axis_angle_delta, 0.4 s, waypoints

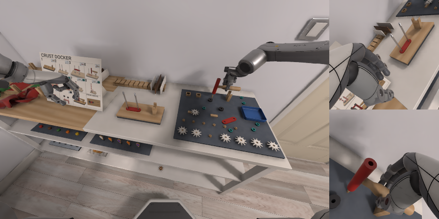R 741 -378 105, 0 0 -100, 98 -22 0, 19, tips 16 33 134, 25 68 135, 7 68 135, -11 47 60. L 511 406 204, 0 0 -100, -78 62 0, 30, tips 15 -28 135, 26 -74 136, 7 -74 135, -11 -44 71. Base. Head 0 46. Camera 136 1 531, 70 0 -72, 0 -100 0

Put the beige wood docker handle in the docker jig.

right position: -0.9 4.0 9.2; gripper: 0.4; thumb: 0.0 2.3 -0.8; index: -0.2 -1.1 -0.3; middle: -0.1 -1.2 -0.6; ring: 0.0 0.0 0.0
left position: 0.0 0.0 0.0; gripper: 3.0; thumb: 0.0 0.0 0.0; ring: 0.0 0.0 0.0
base: 0.0 0.0 0.0
head: 0.1 0.0
